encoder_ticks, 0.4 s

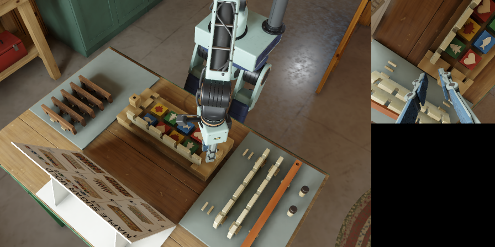R joints -25 34 4 96 -3 51 69, 491 238 123, -1 -1 -100, -63 -77 1, 28. Torso joints 405. Base. Camera 935 483 999, -46 -34 -82, -61 79 1
1769,2435,2092,3135,2014,2630,2831,28,405,0,0,2048

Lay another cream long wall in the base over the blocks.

1727,2513,2179,3033,1943,2658,2669,28,405,0,0,2048
